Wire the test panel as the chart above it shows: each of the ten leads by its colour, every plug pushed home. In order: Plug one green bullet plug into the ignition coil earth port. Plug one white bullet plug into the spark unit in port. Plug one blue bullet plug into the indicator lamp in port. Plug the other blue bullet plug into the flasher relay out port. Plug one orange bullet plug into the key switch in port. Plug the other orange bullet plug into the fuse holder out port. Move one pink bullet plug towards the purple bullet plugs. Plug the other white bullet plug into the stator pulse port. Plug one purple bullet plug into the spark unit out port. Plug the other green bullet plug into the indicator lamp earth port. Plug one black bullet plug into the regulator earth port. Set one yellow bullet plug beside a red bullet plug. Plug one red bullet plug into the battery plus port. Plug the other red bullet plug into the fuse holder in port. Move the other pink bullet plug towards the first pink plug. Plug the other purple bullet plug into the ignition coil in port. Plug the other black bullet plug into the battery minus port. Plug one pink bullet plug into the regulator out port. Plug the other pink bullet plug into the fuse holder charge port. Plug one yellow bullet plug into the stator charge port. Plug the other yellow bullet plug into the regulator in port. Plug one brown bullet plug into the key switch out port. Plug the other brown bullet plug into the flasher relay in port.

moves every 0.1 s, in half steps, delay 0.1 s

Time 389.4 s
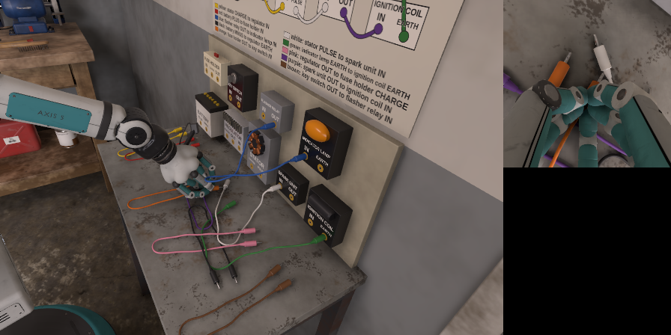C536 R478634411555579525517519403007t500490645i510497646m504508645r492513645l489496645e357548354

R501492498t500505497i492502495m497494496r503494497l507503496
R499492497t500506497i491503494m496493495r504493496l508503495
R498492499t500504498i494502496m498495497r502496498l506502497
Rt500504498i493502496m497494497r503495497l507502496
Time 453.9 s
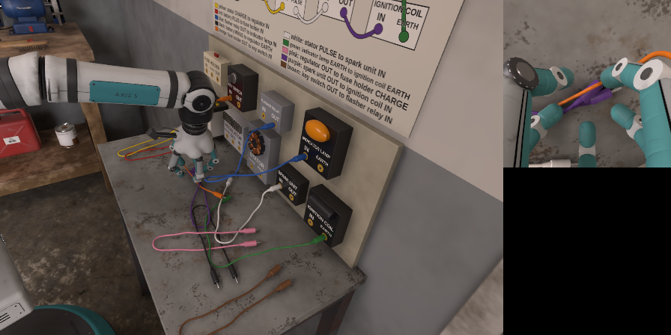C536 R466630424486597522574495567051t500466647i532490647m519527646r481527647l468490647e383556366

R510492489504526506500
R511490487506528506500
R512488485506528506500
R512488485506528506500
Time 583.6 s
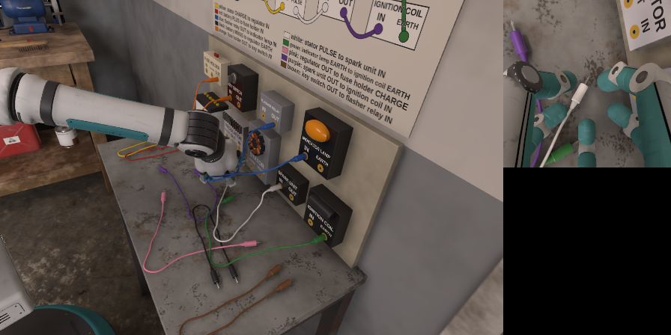C536 R489623416514575565589519459042t500471647i528491647m517523647r483523646l473491646e383555356

hold
hold
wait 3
R498496499
hold
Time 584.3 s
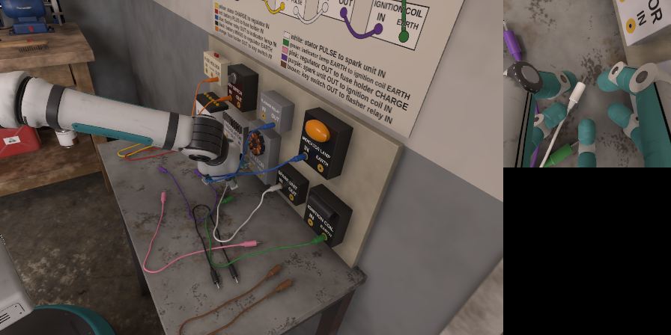C536 R490623416514575565588521458042t500471647i528491647m517523647r483523646l473491646e384555356

hold
R498498499
hold
Rt500502500i498500500m499498500r501499500l501500500
R498504499t500505500i495501500m497496500r503496500l504501500
R500508500t500505500m497496500
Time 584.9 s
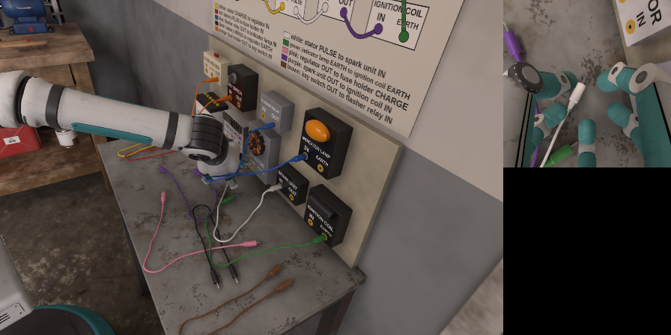C536 R490623416514575565588521458040t500472647i527491647m517523647r483523646l473491646e384555356

R500510500t500505500i495502500m496495500r503496500l504501500
R500508500503502499500t500504500i496502500r503497500l504501500
R500508500t500502499i497501499m497497498r502497499l503501499
R499510502t500501500i499500500m499499500r500499500l500501500
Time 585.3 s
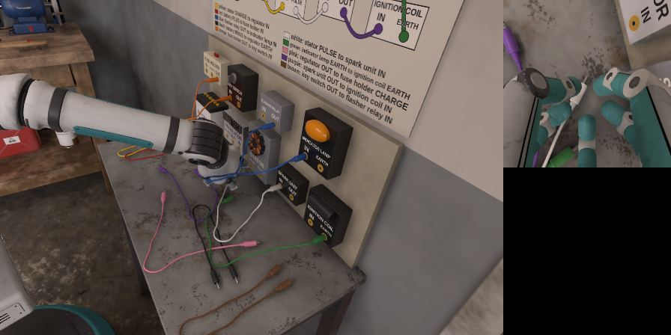C536 R490626416514574566588521457028t500478647i521493647m513518647r487518646l478493646e384555356

R501512503i499500500m499499500l500501500
R501510503t500504499i495502498m497496498r503496498l504501498
R500508500t500501500i499500500m501500500r501500500l501500500
R498508499503500499500m501501501l501500501
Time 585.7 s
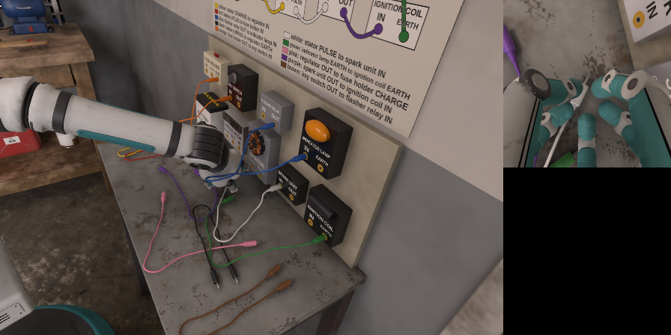C536 R491628417514574566588521457023t500480646i518494646m511515646r488516645l480494645e385556356

R498510499m502502501
R499510502
R499510502t500499500
R499508502
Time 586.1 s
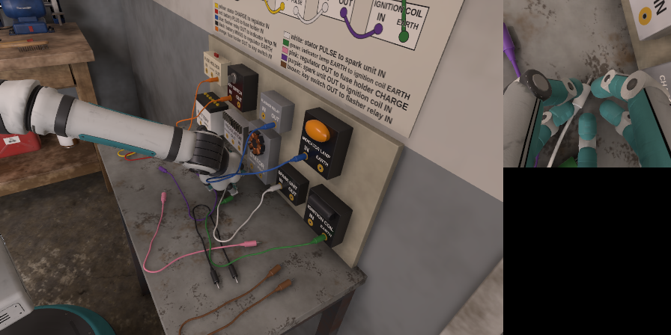C536 R491631418515573567588521457025t500480646i519493646m512517646r488517646l480494647e386556357

R500508500
R498508499
R499506497
R499504497
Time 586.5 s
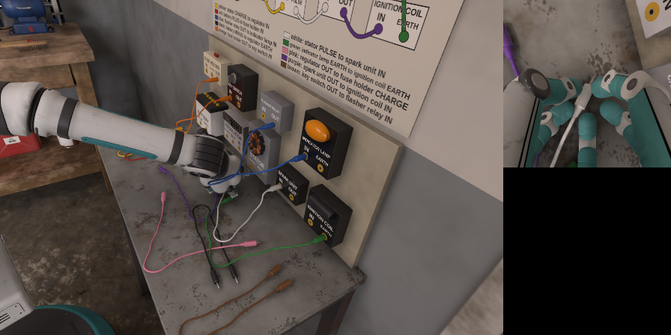C536 R491633418515573567588521457026t500479646i519493646m513517646r488517646l480494647e386556357

R498504499
R498506499r499500501
R498508499l498501501
R497508501r497501501l497501501
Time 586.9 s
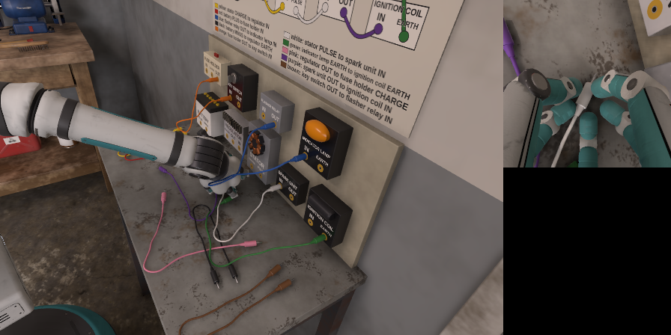C536 R491634417515573567588521457025t500479646i519493646m513517646r490516646l483493646e387556357

R499508502r496501502l495501501
R499510502r495501502l494501502
Rr494502502
Rr493503503l493502503
Rr492503503l492502503
Rr491503503l491502503
Rt500501500i499501500m499499500r495501502l495502503
R499510502t500505500i496502500m497496500r499497501l500502502
R499512502t500508500r500497501l504503502
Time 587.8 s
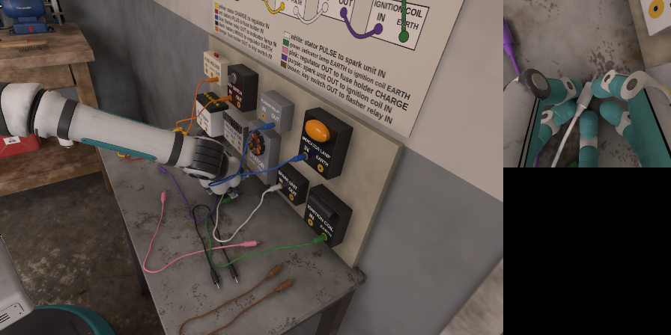C536 R491634417515573566588521457023t500480646i519494646m512516647r491515645l484493645e387556357

Rt500505500i495501500m497496500r500497501l501502501
Rt500505500i495501500m497496500r499497502l501503502
Ri495501500m497496500r499497502l500503502
Rt500503499i497501498m497497498r498498500l501503500
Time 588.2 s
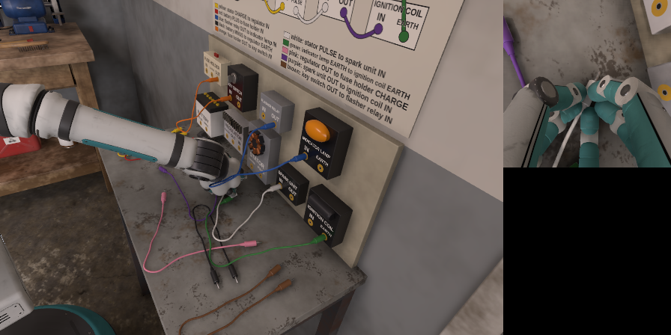C536 R491635417515573566588521457012t500486647i514495647m509512647r495511646l490494646e387557357

Rt500508496i492503495m494492494r502493496l506505496
R499506502t500511494i488504493m491489492r504489493l510506493
Rl510506494
Ri491503495
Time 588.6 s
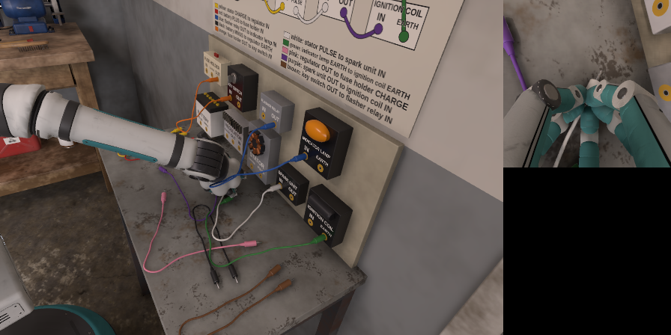C536 R491635418515573567588521457007t500489646i509497644m508509645r496510645l491495645e387557357

hold
Rt500507496i494503496m494493495r503492496l507505496
Rt500508495i492503495m493492494r504491495l509505494
Rr504490495
hold
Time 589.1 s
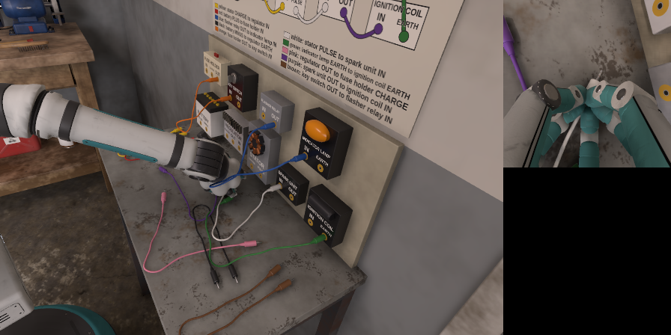C536 R491635417515573567588521457007t500489646i509497645m507509646r496510645l491495645e387557357

Rt500509496
hold
hold
Rt500509495
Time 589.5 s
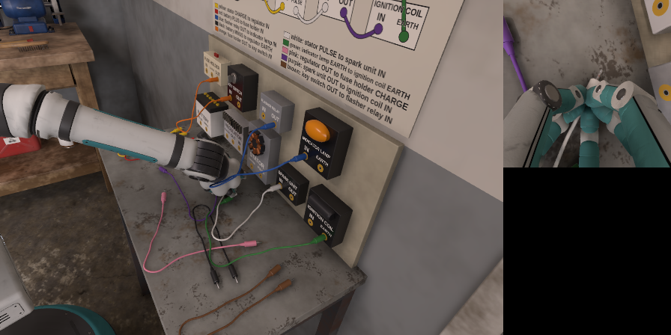C536 R491635417515573567588521457006t500489647i509497645m508509646r496510645l491495645e387557357

Rm492491494
hold
hold
hold
Rr504490494
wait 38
R500502500
R500500500
R500498500l510505494
hold
hold
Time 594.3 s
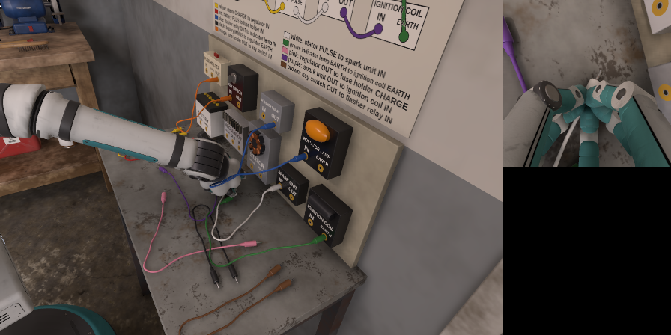C536 R491635418515573567588521457006t500489647i509497645m507508646r496510645l491495645e387557357

hold
R498498499
R498496499
R498492499
R500488500
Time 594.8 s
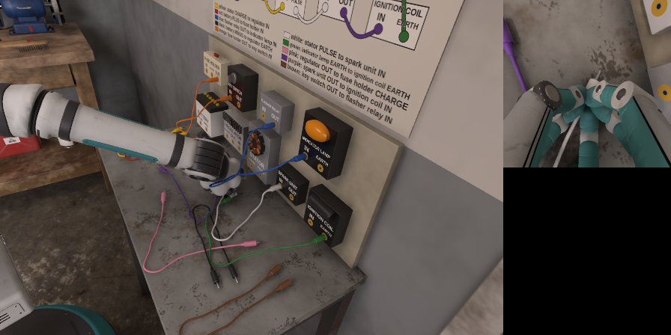C536 R491635418515573567588521457006t500489647i509497645m507508646r496510645l491495645e387557357

R500486500
R498488499
R498488499
R498490499
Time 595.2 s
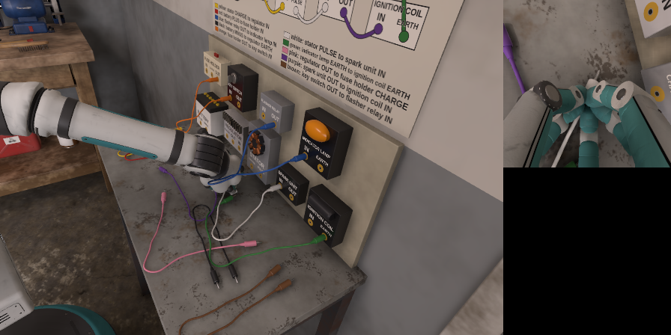C536 R491633418515573567588521457006t500489647i509497645m507508646r496510645l491495645e386556357

R499494497
R499496497
hold
hold
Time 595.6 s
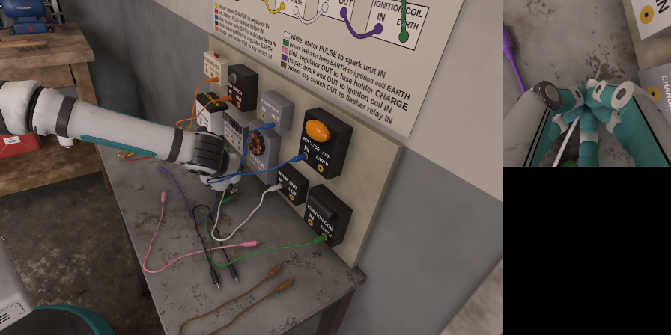C536 R491631418515573567588521457006t500489647i509497645m507508646r496510645l491495645e386556357

hold
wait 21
R498494493500506500500
R498490487499512497500
R499484478497516497500
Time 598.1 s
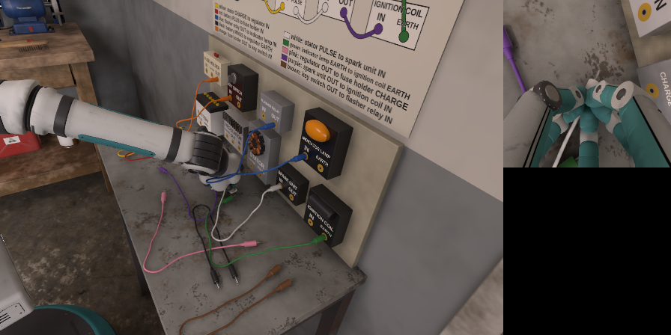C536 R491631417517573566587521454006t500489647i509497645m507508646r496510645l491495645e385556357

R501482473498520495500
R502480471499522496500
R500482470499524496500
R503486469498524495500
